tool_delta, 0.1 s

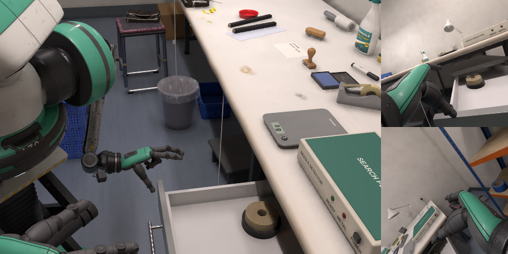R -116 426 381, 72 15 68, 69 -2 -72, 96, tips 15 -12 123, 21 106 124, 4 106 125, -13 107 122, -28 104 102. L -71 799 924, 74 67 -5, -64 68 -36, 96, tips 12 14 122, 23 -117 119, 4 -127 121, -9 -38 59, -17 -27 73. Camera 958, 0 56 83, 100 -1 0

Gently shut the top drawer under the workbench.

R499500500500500500500 L453533481499505520499t500500500i500500500m500500500r500500500l501500499
